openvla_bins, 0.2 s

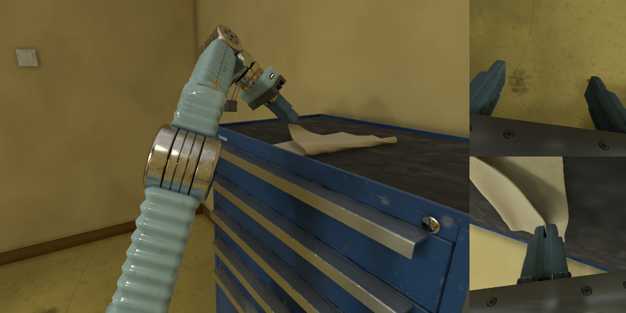R 133 -92 682, 73 63 27, -51 23 83, 1. L -707 64 459, 0 96 28, -87 14 -48, 94. Camera 1126, 0 -96 -29

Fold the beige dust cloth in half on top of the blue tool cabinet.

115 128 126 129 117 125 6 128 128 128 128 128 128 255
